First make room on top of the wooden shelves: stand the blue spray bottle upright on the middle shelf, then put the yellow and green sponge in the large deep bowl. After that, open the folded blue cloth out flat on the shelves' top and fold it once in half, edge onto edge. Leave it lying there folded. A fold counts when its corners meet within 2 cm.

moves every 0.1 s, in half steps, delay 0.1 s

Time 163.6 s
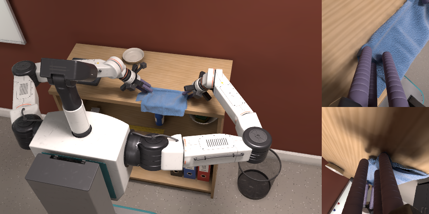C548 R514831562454579540559561448024e570774442 L468829569559579516561469426024e333774547

L501498514
L501498516
L500500518
L500500518
L499498516e506508501
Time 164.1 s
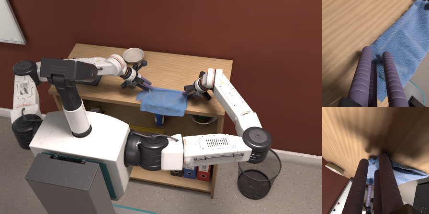C548 R514831562454579540559561448024e570774442 L469830574559579516560469426024e334774547

L499498513e506510501
L498500511
L499498506
hold
hold
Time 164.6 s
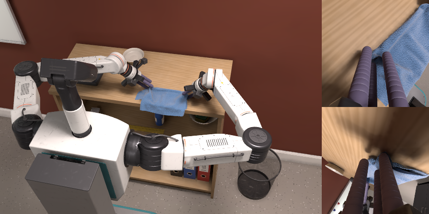C548 R514831562454579540559561448024e570775442 L469830578559579516561469427024e335775547

hold
L498492498
L495488497
L491484494496502503500
L488484490491502504500
L487486486485504507500
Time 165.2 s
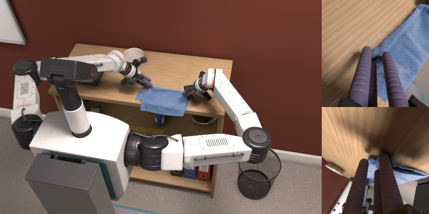C548 R514831562454579540559561448024e570775442 L468827577558580514560469427024e334773547

L486492481480508510500
L485498479474508514500
L485500477470510514500e526496507
L484502475468510515500e532500507
L484502475470510514503e530500506
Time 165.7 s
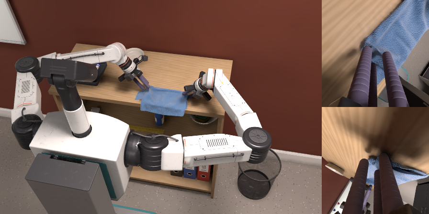C548 R514831562454579540559561448024e570775442 L464827572550586491559459431024e338770548

L485500477474510514500e534500507
L488500480478508511500
L491500486483504508500
L492498491489502506500
hold
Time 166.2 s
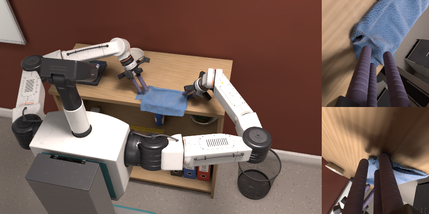C548 R514831562454579540559561448024e570774442 L462827567540587469559450437027e344769550

L497498496500502500500
hold
L498500498500500500500
hold
hold
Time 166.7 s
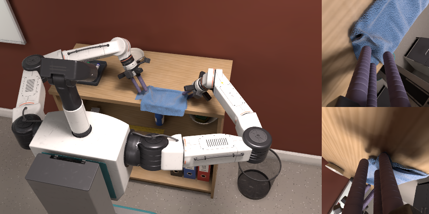C548 R514831562454579540559561448024e570774442 L461827566538587468559450437027e345769550

L500500502500496500500
L503502504500494500500
L506508507500492500500
L506512509500490500503
L506512509500490500500
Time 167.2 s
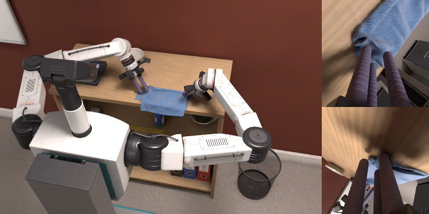C548 R514831562454579540559561448024e570774442 L463829568540587470562450440027e346769550

L504510507500492500500
L501508504
L498504500
hold
L498498498
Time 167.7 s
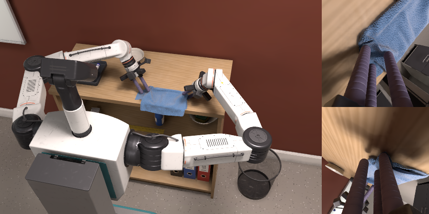C548 R514831562454579540559561448024e570774442 L463832569541587471565450443030e346770550

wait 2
L500500498
L500502498
L498504498
hold
L498502498
L498504498
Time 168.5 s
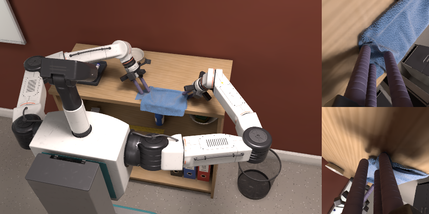C548 R514831562454579540559561448024e570774442 L464832569541587471565450443030e346771550

L498504498
L498506498
L498508498
L498498498
hold
hold
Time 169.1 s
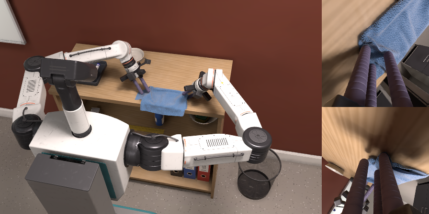C548 R514831562454579540559561448024e570774442 L464833569541587471565450443030e346771550

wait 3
L498500498
hold
hold
L498502498
hold
L498502498498500500500
hold
L500502500500498500505
L500502500500496500500
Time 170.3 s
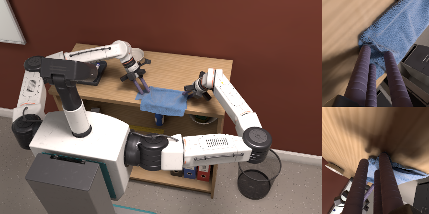C548 R514831562454579540559561448024e570774442 L464833569541586471565450443030e346771550

L500502502498496502510
L502502502498496502500
L503502504500494500506
L503502504500494500500
L503502504498494500506
